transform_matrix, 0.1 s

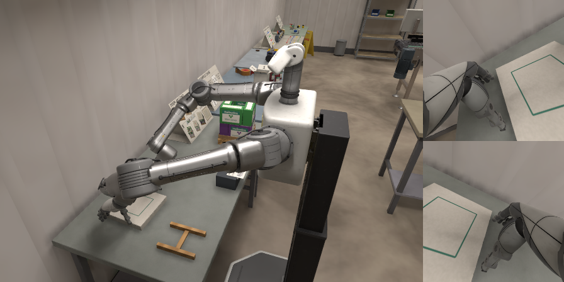R 675 39 56, 1 12 -99, 98 -19 -2, 104, tips 9 -10 133, 25 107 136, 7 113 135, -11 113 132. L 692 282 54, -1 -12 -99, -100 -5 2, 104, tips 9 10 133, 25 -111 135, 6 -112 135, -12 -113 132. Base. Camera -4 982 986, 29 -81 -51, -94 -34 0
right matrix: 0.191 0.982 0.007 0.675 0.974 -0.190 0.121 0.039 0.121 -0.016 -0.993 0.056; gripper: 0.104; thumb: 0.009 -0.010 0.133; index: 0.025 0.107 0.136; middle: 0.007 0.113 0.135; ring: -0.011 0.113 0.132
left matrix: 0.054 -0.998 -0.010 0.692 -0.991 -0.052 -0.124 0.282 0.123 0.016 -0.992 0.054; gripper: 0.104; thumb: 0.009 0.010 0.133; index: 0.025 -0.111 0.135; middle: 0.006 -0.112 0.135; ring: -0.012 -0.113 0.132
base: 0.000 0.000 0.000

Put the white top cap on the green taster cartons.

right matrix: 0.191 0.982 0.008 0.676 0.974 -0.191 0.122 0.039 0.121 -0.015 -0.992 0.034; index: 0.025 0.111 0.135; ring: -0.011 0.112 0.132
left matrix: 0.053 -0.999 -0.009 0.693 -0.991 -0.052 -0.123 0.280 0.123 0.015 -0.992 0.031; index: 0.025 -0.113 0.135; ring: -0.012 -0.113 0.131
